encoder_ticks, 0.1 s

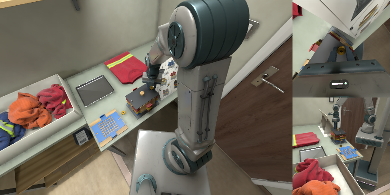R joints -35 19 -12 123 6 39 21, 432 165 135, 1 0 -100, -4 -100 0, 27. Torso joints 505. Base. Head 6 57. Camera -7 157 703, 54 5 -84, 10 -100 0
1652,2258,1907,3442,2116,2492,2282,27,505,0,0,2048,2113,2700

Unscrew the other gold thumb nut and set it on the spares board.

1688,2259,1951,3436,2089,2501,2110,0,505,0,0,2048,2112,2700
